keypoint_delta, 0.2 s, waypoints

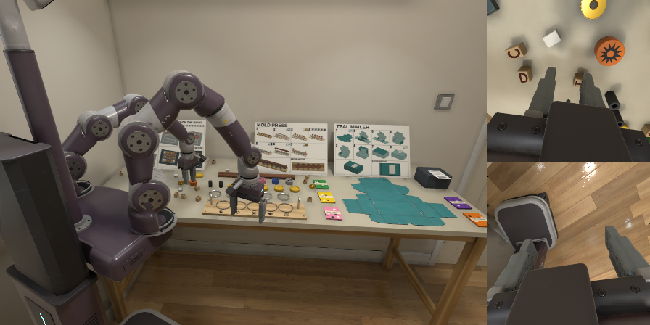R 17 528 740, -1 100 0, 89 1 -45, 94. L -265 612 1144, -1 100 0, 60 1 80, 35. Base. Camera 674, 0 41 91, 100 -1 0

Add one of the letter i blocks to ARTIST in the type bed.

R500500500 L524509510505500497499500503 B500500500
